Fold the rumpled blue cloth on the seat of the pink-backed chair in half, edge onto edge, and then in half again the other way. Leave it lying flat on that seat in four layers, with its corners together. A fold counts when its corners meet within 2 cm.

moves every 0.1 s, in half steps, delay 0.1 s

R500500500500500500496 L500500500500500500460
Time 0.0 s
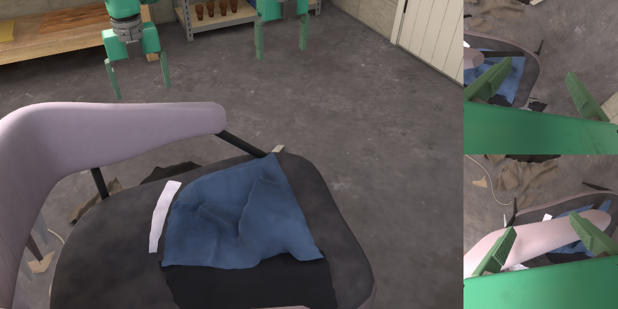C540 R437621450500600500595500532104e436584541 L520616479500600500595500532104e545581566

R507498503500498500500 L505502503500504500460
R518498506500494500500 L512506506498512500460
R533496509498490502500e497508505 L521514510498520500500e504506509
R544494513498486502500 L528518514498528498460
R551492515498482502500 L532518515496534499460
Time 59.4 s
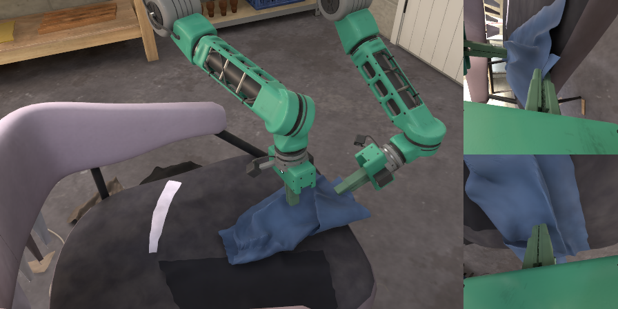C540 R520673402506600499458504591000e458582472 L544678413416547472544588515003e559588493

R504540512506502499500
R498524505
hold
hold
hold
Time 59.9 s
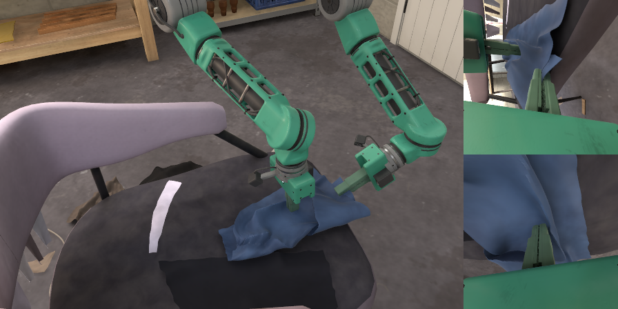C540 R521680404506600503459500591000e462578469 L544678412416547471544588515003e559588493

hold
L497486499502500495500
R502498499 L492470498504500491500
R499496498 L485452497504500486500
R496496497500502500500 L481440494507500483500
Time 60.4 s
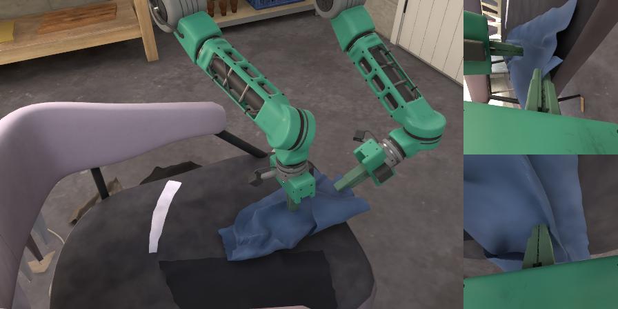C540 R521680404506600503459500591000e462578469 L543673412419552472549586517003e556588497

R496496497 L477436490507500478500
R494498497 L472436485507498476500
R491498496 L467440484509496475500
R490502498 L463444481509496475500
R490502498 L459452479511496474500
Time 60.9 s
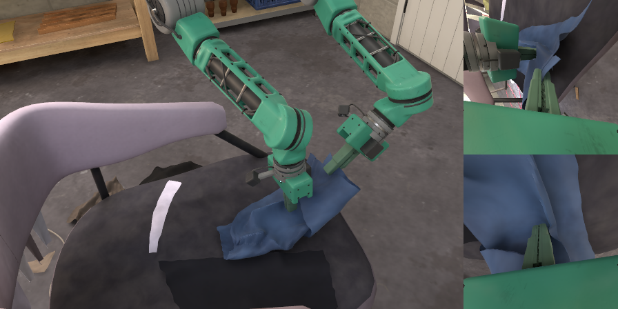C540 R519679403506600503460500592000e460579469 L535655408435572476568569525003e546583510

R488496495 L457460478510496472500
R480474492 L461470478508494473500
R468456490501498497500 L471484484505494475500
R451454485 L475494486505494475500
R438466481502496499500 L472498485507496476500
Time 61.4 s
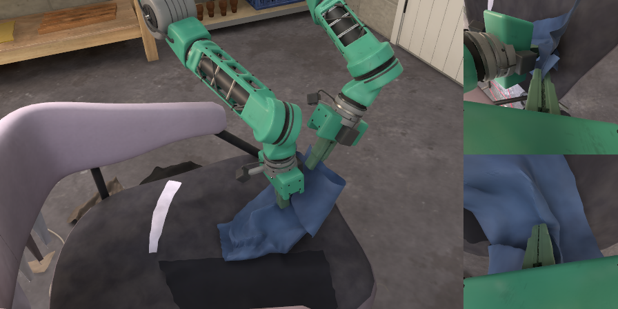C540 R514673401507600503459501591000e455583472 L526649404454586478580551533003e543581510

R432470475502494499500 L473496483508496473500
R433470472501494497500 L475496482508496473500
R432472475501496497500 L473498483509496475500
R431474477503496496500 L471502484509496475500
R434474474503494496500 L467508481507496476500
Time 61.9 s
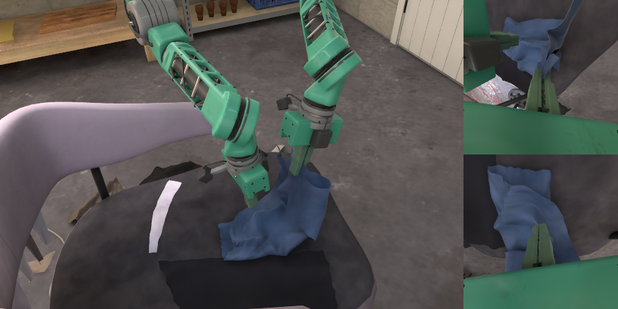C540 R495665395510599504456501590000e446588475 L519648399477596485588527539003e541579504

R434474469502492499500 L463514477504496478500
R433474468502490499500 L460516476505496479500
R433474468502490499500 L461516478505496479500
R434476469502492499500 L461516478505496479500
R434476469501492497500 L464520478503496480500
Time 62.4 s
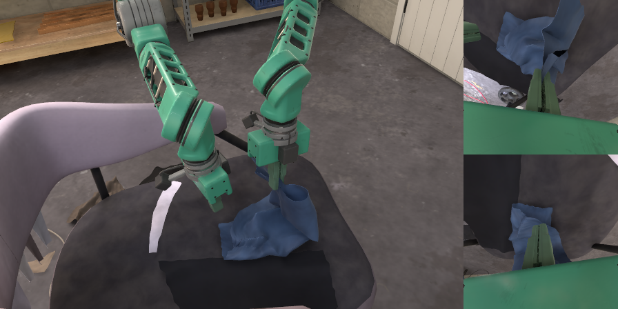C540 R477658387511599507449500586000e439587472 L509652393498599489590507544003e535576492

R435476467503490496500 L467526481501494486500
R436476464504488498500 L471532484501494488500
R436476461502488499500 L475536482502496490500
R439478462501490497500 L475536482500496491500
R450482470501492497500 L479530486501496493500
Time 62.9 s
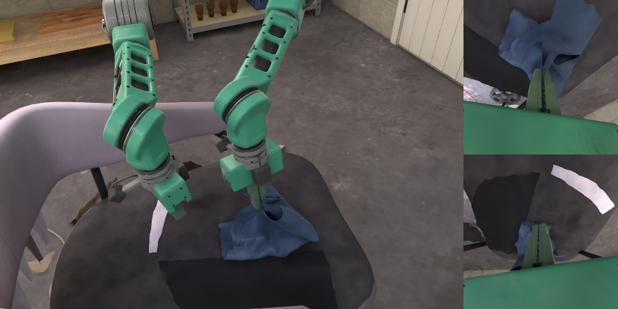C540 R460652378513599509440500580000e434583465 L501660388511599492588494548003e527573480

R465488480502494499500 L485522492500498496500
R484494491 L494510497
L500504500
R501500502
hold
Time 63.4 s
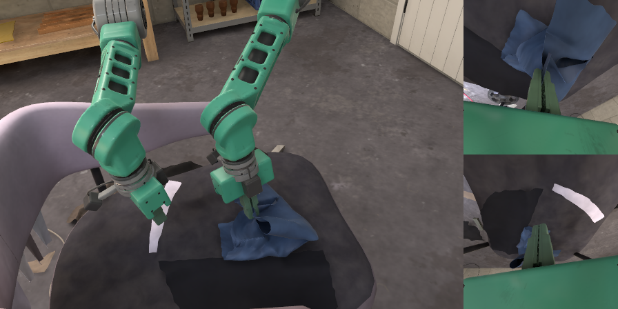C540 R454649374514598511438500578000e432580460 L498664387514599492587492549003e523572475

hold
hold
hold
hold
L498508501
L496518500
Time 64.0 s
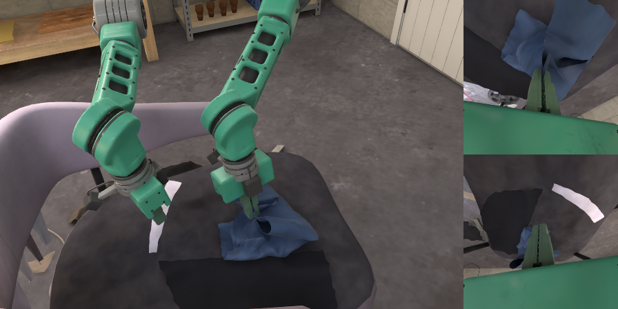C540 R454649374514598511438500578000e432580461 L498664387514599492587492549003e523572475

L493528499
L492534498499500498500
L491538500
L491538500
Re500498500 L493530499e492506489
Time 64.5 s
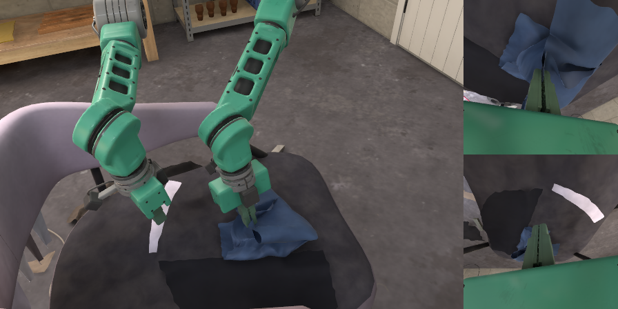C540 R454649374514599511438500578000e432580461 L496672386515599492587491549003e521572471

L496520500e496508493
L498510501e499504498
Le500502500
L500502500
hold
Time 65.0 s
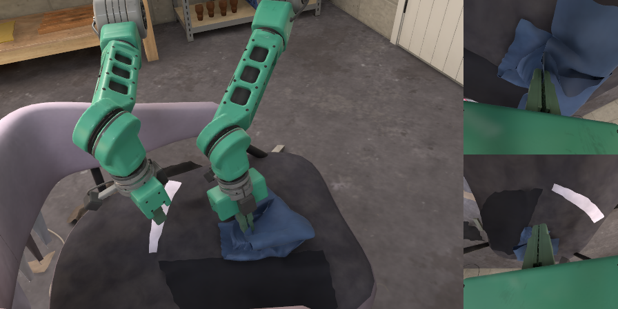C540 R454649374514598511438500578000e432580461 L495677387515599492587491549003e520573470

hold
hold
L495498498501498502540
L488496495500498504540
L485496492497500504540
L485496492497502504540
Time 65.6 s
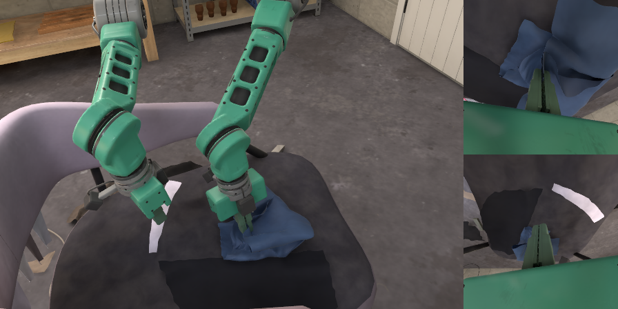C540 R454649374514598511438500578000e432580461 L494676386513599492586492550003e519572469

L486496494497500504540
L487496493497500504540
L487496493499500503540
L485494492499500503540
L485494492497500504540
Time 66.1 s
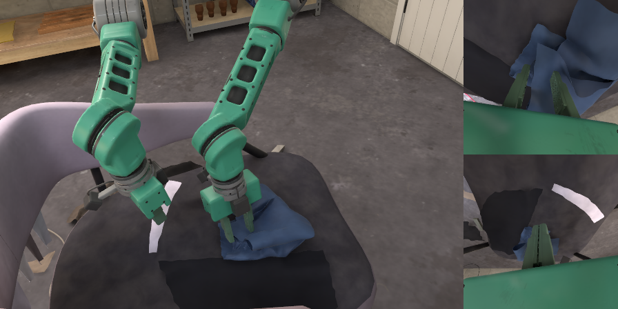C540 R454649374514598511438500578000e432580461 L490675384510599490587496549043e518571468

L486498496497502504532
L488496495498502505500
L488496495
L493498495499500503500
L497500499497500504500
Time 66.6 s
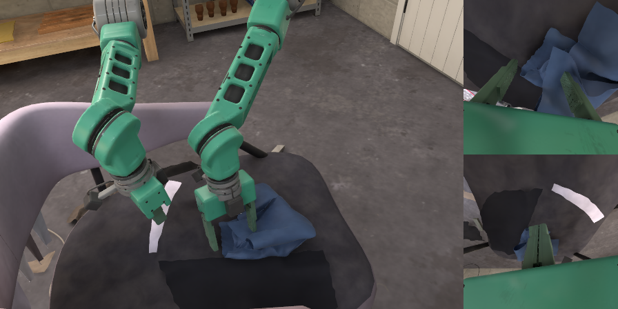C540 R454649374514598511438500578000e432580461 L486674382507599488587500549084e517571467

hold
hold
hold
hold
L499500498
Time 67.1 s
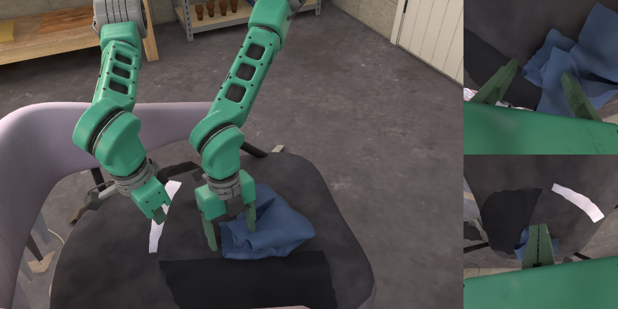C540 R454649374514598511438500578000e432580461 L486674382505599487587502549084e518572468

hold
L500498500
L500488500
L498474501
L499458503
